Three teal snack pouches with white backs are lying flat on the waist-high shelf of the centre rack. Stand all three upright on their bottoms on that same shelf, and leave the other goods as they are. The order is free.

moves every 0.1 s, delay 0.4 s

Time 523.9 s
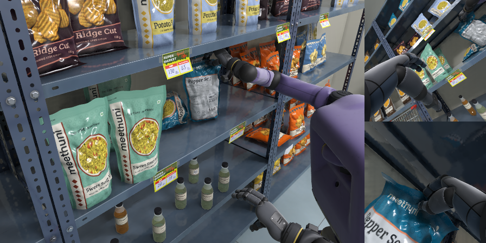C528 R527584552441542569472409532000t518532606i526545608m507545608e606613569 L542643393437553557542585468083t517511604i526408607m507408607e634640311

hold
hold
hold
hold
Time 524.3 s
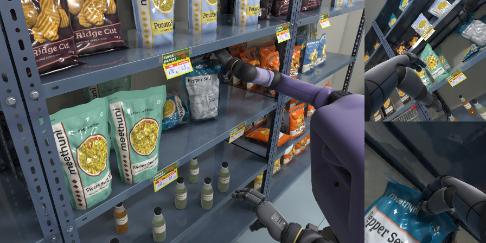C528 R527584552441542569472409532000t518532606i526545608m507544608e606613569 L542643393437553557542585468083t517511604i526408607m507408607e634640311

hold
hold
hold
hold
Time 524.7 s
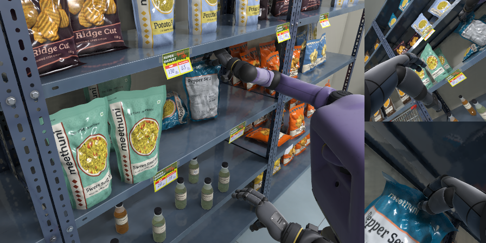C528 R527584552441542569472409532000t518532606i526545608m507545608e606613569 L542643393437553557542585468083t517511604i526408607m507408607e634640311

hold
hold
hold
hold
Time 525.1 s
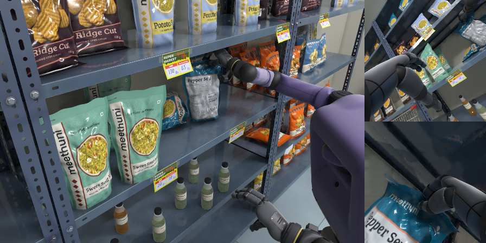C528 R527584552441542569472409532000t518531606i526545608m507545608e606613569 L542643393437553557542585468083t517511604i526408607m507408607e634640311

hold
hold
hold
hold
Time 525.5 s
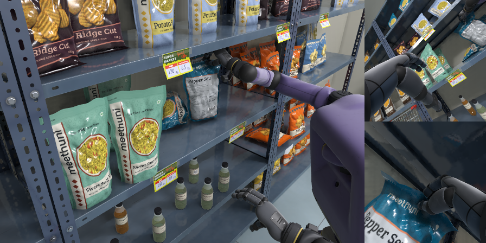C528 R527584552441542569472409532000t518531606i526545608m507545608e606613569 L542643393437553557542585468083t517511604i526408607m507408607e634640311

hold
hold
hold
hold
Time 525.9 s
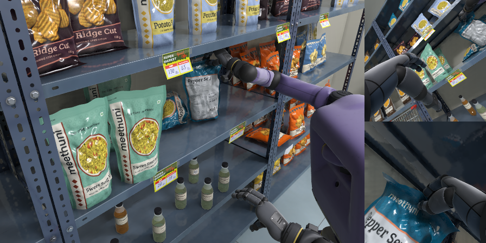C528 R527584552441542569472409532000t518531606i526545608m507545608e606613569 L542643393437553557542585468083t517511604i526408607m507408607e634640311

hold
hold
hold
hold
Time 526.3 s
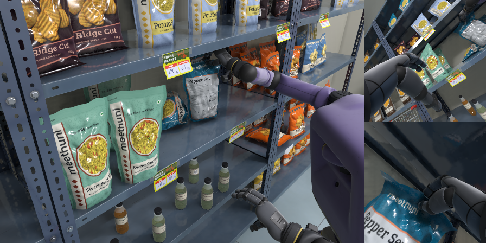C528 R527584552441542569472409532000t518532606i526544608m507544608e606613569 L542643393437553557542585468083t517511604i526408607m507408607e634640311

hold
hold
hold
hold
